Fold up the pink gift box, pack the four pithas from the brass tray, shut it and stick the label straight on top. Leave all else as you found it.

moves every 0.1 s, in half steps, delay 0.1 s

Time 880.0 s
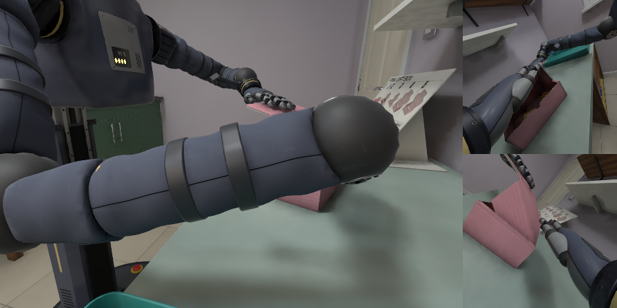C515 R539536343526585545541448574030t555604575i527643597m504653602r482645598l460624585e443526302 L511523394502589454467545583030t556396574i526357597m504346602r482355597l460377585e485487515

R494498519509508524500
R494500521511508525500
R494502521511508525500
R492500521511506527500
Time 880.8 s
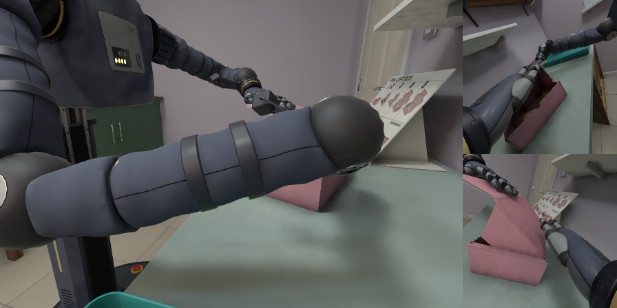C515 R535536352499581558568458560030t555604575i527643597m504653602r482645598l460624585e445526304 L511523394502589454467545583030t556396574i526357597m504346602r482355597l460377585e485487515

R494496521509506524500
R494496517510506522500
R495498513507506518500 Ll500500499
R496500511506504511500
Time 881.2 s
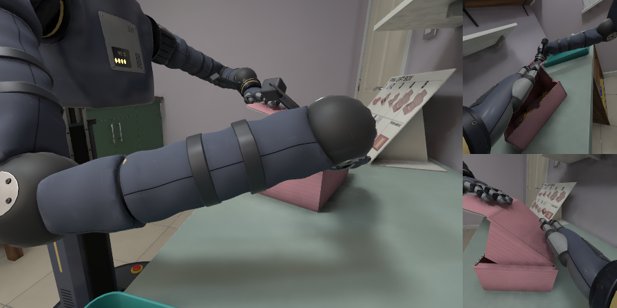C515 R533535357488576564578467553030t555604575i527643597m504653602r482645598l460624585e446526305 L511523394502589454467545583030t556396574i526357597m504346602r482355597l460377585e485487515

R498498508503502507500
Ll500500501
R500500500 Ll500500501
hold
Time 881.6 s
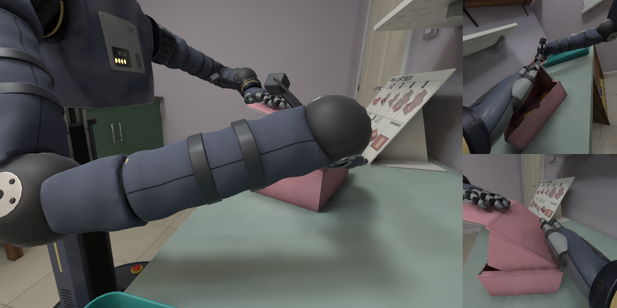C515 R533535359485573566581471551030t555604575i527643597m504653602r482645598l460624585e446527306 L511523394502589453467545583030t556396574i526357597m504346602r482355597l460377584e485487515

Ll500500499
Rt499499503l503493507 Ll500500499
Rl505493509 Ll500501500
Rt499499503l505493508 Ll500501501
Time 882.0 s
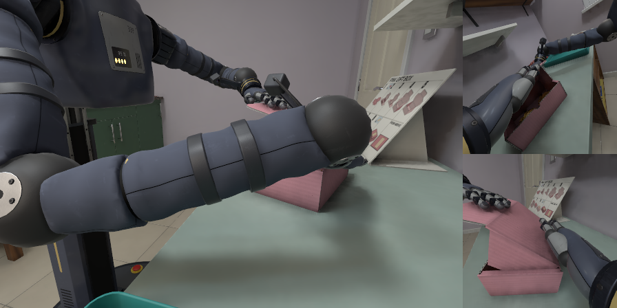C515 R533535359485574566581470551030t555603575i527643597m504653602r482645598l461622587e446527306 L511523394502589454467545583030t556396574i526357597m504346602r482355597l460377585e485487515

Rt499499502l504492507 Ll500500501
Rt499499502l502495505 Ll500499499
Rt499499502l501494505 Ll500499500
Rl501492506
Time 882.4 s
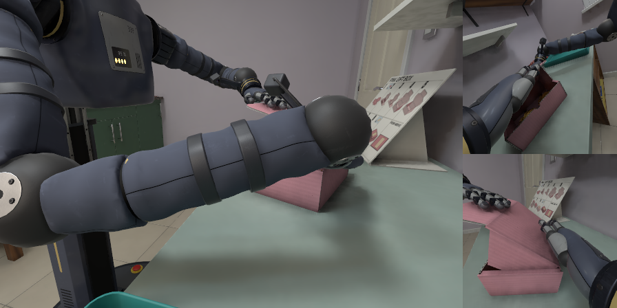C515 R533535359485574566581470551031t554602579i527643597m504653602r482645598l467612597e446527306 L511523394502588453467545583030t556396574i526357597m504346602r482355597l460377585e485487515

Ll500501501
Ll500502502
hold
Ll500500499
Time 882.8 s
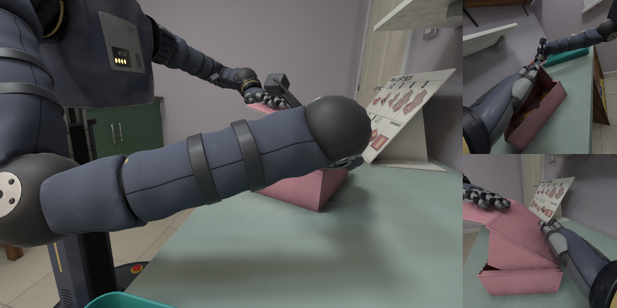C515 R533535359485574566581470551032t554601580i527643597m504653602r482645598l468604602e446527306 L511523394502589454467545583030t556396574i526357597m504346602r482355597l460377585e485487515

hold
hold
R498502502 Ll500501501
R495504503498500498500 Ll500500501
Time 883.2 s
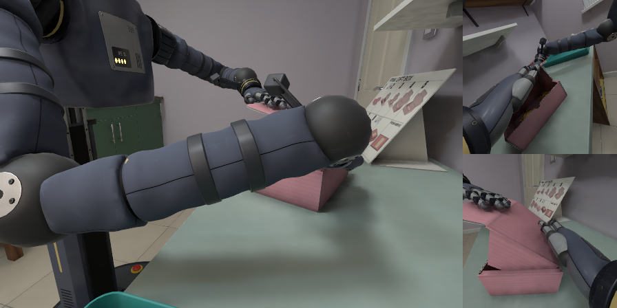C515 R533535359485574566581470551032t554601580i527643597m504653602r482645598l468603603e446527306 L511523394502588453467545583030t556396574i526357597m504346602r482355597l460377585e485487515

R493506503496500497500 Ll500501501
R493508505496500497500
R493508507495500497500 Ll500499500
R493506507495498495500
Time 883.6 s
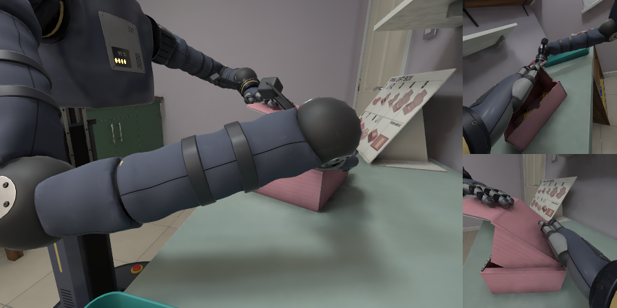C515 R531536360487575564580470552032t554601580i527643597m504653602r482645598l468603603e444527305 L511523394502588453467545583030t556396574i526357597m504346602r482355597l460378585e485487515

R493506505497498495500
R493506503496500497500
R495506503496500499500 Ll500501501
R495506503t501500500 Ll500501500
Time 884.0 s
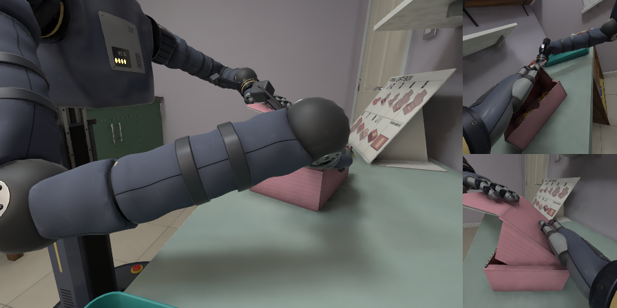C515 R530537361489578562579469553031t553602579i527643597m504653602r482645598l468603603e443528305 L511523394502589454467545583030t556396574i526357597m504346602r482355597l460377585e485487515

R497504504498500500500 Ll500500499
Ll500499499
hold
hold
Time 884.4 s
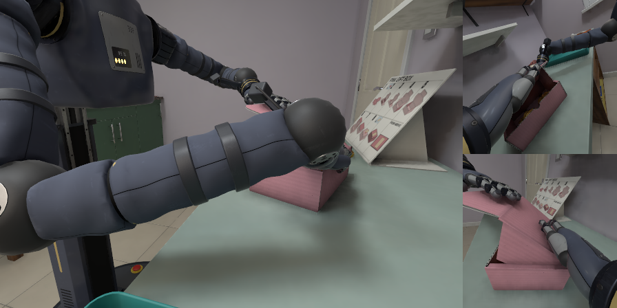C515 R530538361489578561579470553031t553602579i527643597m504653602r482645598l468603603e442528305 L511523394502589453467545583030t556396574i526357597m504346602r482355597l460377584e485487514

L493498503
L486494507
L481490512
L476488516
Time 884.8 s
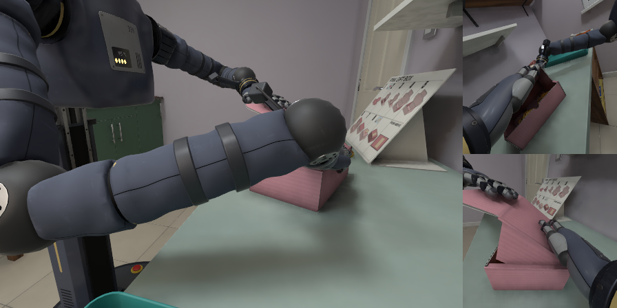C515 R530538361489578561579470553031t554602579i527643597m504653602r482645598l468603603e442528305 L509522395502589453467544583030t556396574i526357597m504346602r482355597l460377585e484486515

L472490517500498502500
L470492516497498504500
L470494516497500504500
L469496514497500504500
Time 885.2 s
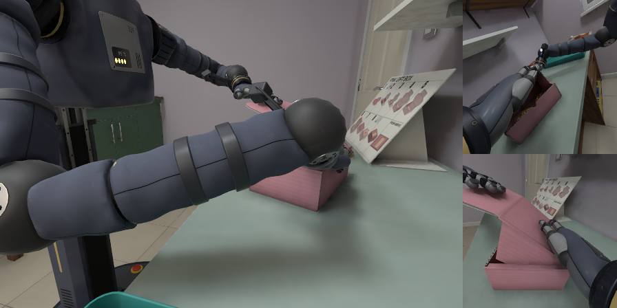C515 R530538361489578561579470553031t554602579i527643597m504653602r482645598l468603603e442528305 L503520399501588452466545583030t556396574i526357597m504346602r482355597l460377585e479484519

L471496514497498505500
L475494513496498507500l500501500
L480494508496498507500
L485498503496496511500l500501500
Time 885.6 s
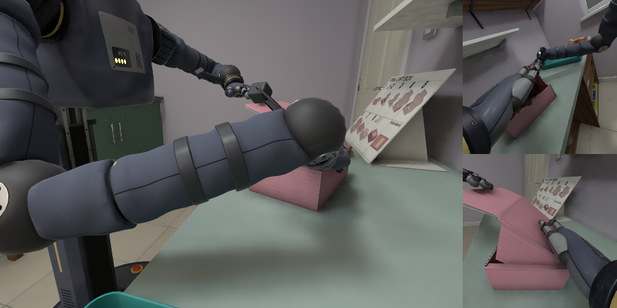C515 R530538361489578561579470553031t554602579i527643597m504653602r482645598l468603603e442528305 L497519402498587450463546581030t556396574i526357597m504346602r482355597l460377585e474482523

L486500499495496513500l500501501
L488500498494498511500l500499500
L490500498494498509500
L490502500496498509500l501501501
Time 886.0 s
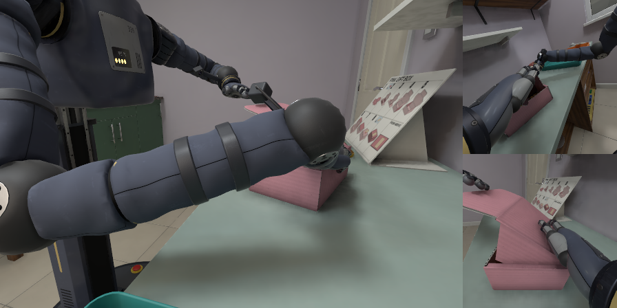C515 R530538361489578561579470553032t554602579i527643597m504653602r482645598l468603603e442528305 L494518402492584447458546578030t556396574i526357597m504346602r482355597l460376583e473482524

L492506498l501502503
L496510499
L500508500l500502502
Ll500503503
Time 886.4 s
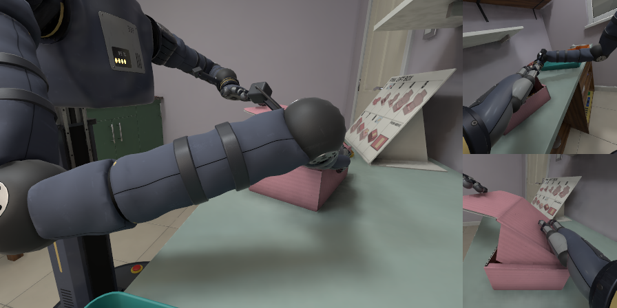C515 R530538361489578561579470553032t554602579i527643597m504653602r482645598l468603603e442528305 L493519402490583445456545577030t556396574i526357597m504346602r482355597l461376584e472482525

hold
Ll499501501
hold
L500506500500500500500
L500510500l499501500
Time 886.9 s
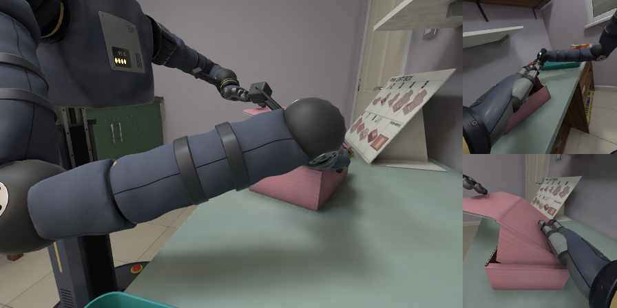C515 R530538361489578561579470553032t554601580i527643597m504653602r482645598l468603603e442528305 L493520402490583445456545577030t556396574i526357597m504346602r482355597l461377585e472482525

L498514500498500500500
L498518498496500497500l498501501
L500520498496500497500l498500500
L503520496498500498500
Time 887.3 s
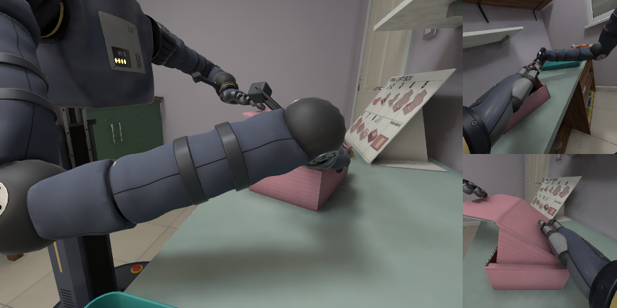C515 R530538361489578561579470553032t554601580i527643597m504653602r482645598l468603603e442528305 L493522402492582444456548576030t556396574i526357597m504346602r482355597l461377584e471484525

L503520496498500498500l499502502
L503520496497500495500
Rl501497502 L503518496495500495500
L505518497496500497500l499502502
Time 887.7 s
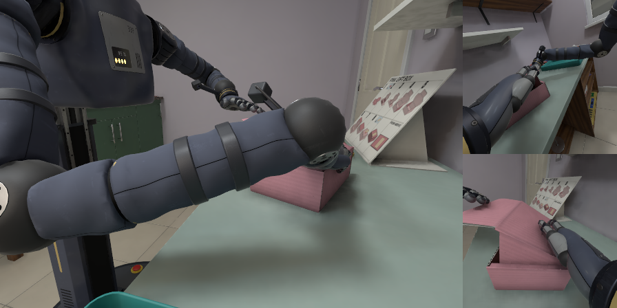C515 R530538361489578561579470553032t554601580i527643597m504653602r482645598l467603603e442528305 L493526401495581442458551575030t556396574i526357597m504346602r482355597l460377585e470487524

Rl501498501 L505518495496500497500l499502502
L505518495497500495500
Rl501500500 L505518495497500495500l500502502
Rl501498501 L505518495497500495500
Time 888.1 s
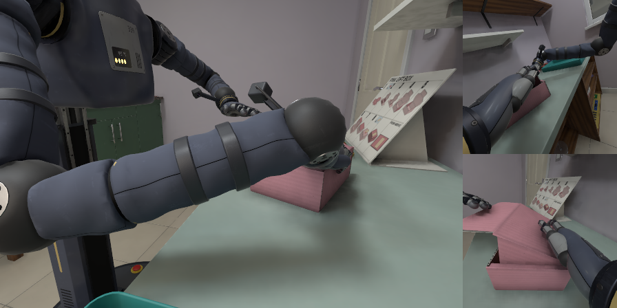C515 R530538361489578561579470553032t554601580i527643597m504653602r482645598l468602603e442528305 L495530400498580439460555573030t556396574i526357597m504346602r482355597l460378586e469490523

Rl501497502 L507518493495500495500
L507518493497500495500l500501502
Rl501497502 L507516493496500497500
Rl501499501 L509516494496500497500l500500501
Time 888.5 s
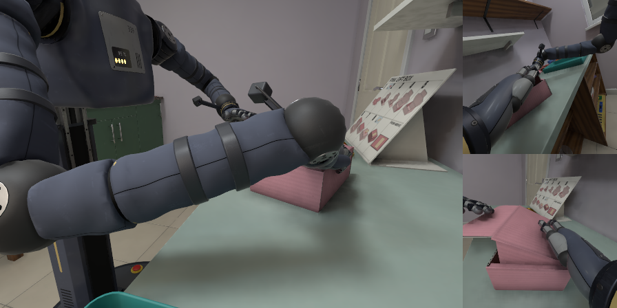C515 R530538361489578561579470553032t554601580i527643597m504653602r482645598l468601604e442528305 L496534399501578437463559572030t556396574i526357597m504346602r482355597l460379586e468495522

Rl501502499 L507516493498500498500l499500500
Rl500504498 L508514491498500498500l499500500
Rl500506497 L510512492l499499499
Rl499506496 L510510492
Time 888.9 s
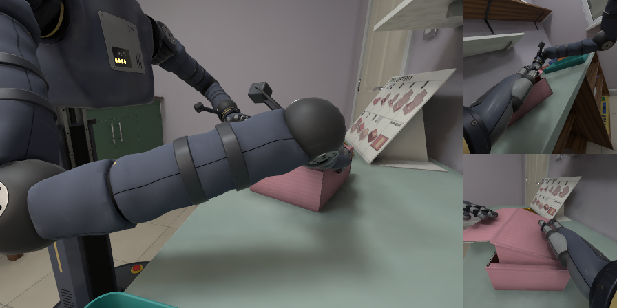C515 R530538361489578561579470553032t554601580i527643597m504653602r482645598l468603603e442528305 L498537397503576435464562570030t556396574i526357597m504346602r482355597l460377586e469498520

Rl500503498 L507506493l499501501
Rl500498501 L505504495
Rl500496503
Ll499501501
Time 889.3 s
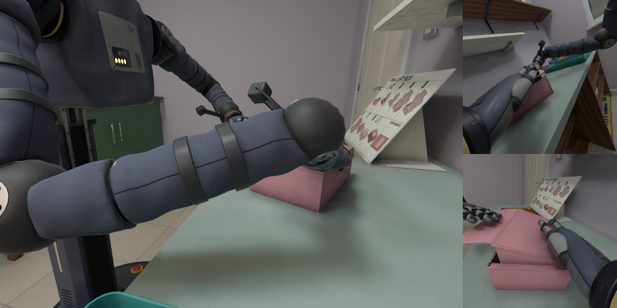C515 R529538361489578561579470553032t554601580i527643597m504653602r482645598l468607600e442528305 L500538396504576435464562570030t556396574i526357597m504346602r482355597l460376584e470499519

Rl500496502
Rl501495503 Ll499501500
Rl501495503 L500500500
Rl501495503 L500492502501500504500l499502501
